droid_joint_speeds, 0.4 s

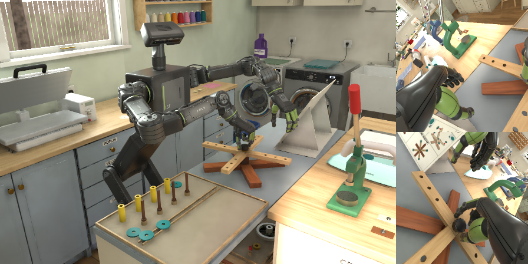R joints 81 35 -76 108 61 -74 43, 505 -53 100, 0 0 -100, 87 50 0, 13, tips -3 27 125, 33 67 126, 6 44 70, -10 40 63, -21 40 57. L joints 103 31 -96 85 78 -61 39, 601 92 154, 0 0 -100, -94 35 0, 65, tips 15 -7 125, 21 -86 125, 4 -86 126, -12 -87 122, -27 -89 109. Torso joints 400. Base. Camera 1088 -1209 663, -54 76 -36, 82 57 -2

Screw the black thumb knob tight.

[0.00, 0.00, 0.00, 0.00, 0.00, 0.00, 0.00, 1.00, 0.025, 0.022, 0.001, -0.018, -0.025, -0.005, 0.000, 0.000, 0.000, 0.000, 0.000, 0.000, 0.000, 0.000, 0.000, 0.00, 0.00, 0.00, 0.00, 0.00, 0.00, 0.00, 0.32, 0.000, 0.000, 0.000, 0.000, 0.000, 0.000, 0.000, 0.000, 0.000, 0.000, 0.000, 0.000, 0.000, 0.000, 0.000, 0.000, 0.000, 0.000, 0.000]
